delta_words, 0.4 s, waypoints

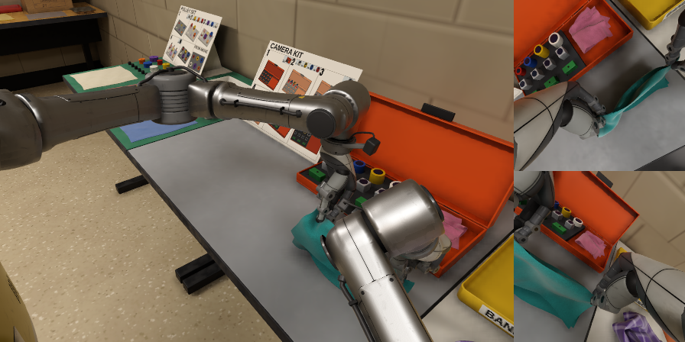R 256 494 409, 0 100 0, 79 0 61, 0, tips 17 39 135, 18 53 135, 7 48 67, -12 47 60. L 127 480 546, -51 77 -39, -60 -64 -47, 0, tips 19 -53 130, 29 -64 137, 5 -56 133, -11 -47 61. Base. Camera 585, 0 56 83, 100 0 0

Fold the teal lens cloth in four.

R right 18 down 15 away 13 tipaway 0 open 1t506542478i509462476m500500500r500500500 L right 19 down 21 away 13 tipaway 1 tipright 1t503474485i492524489m500515492
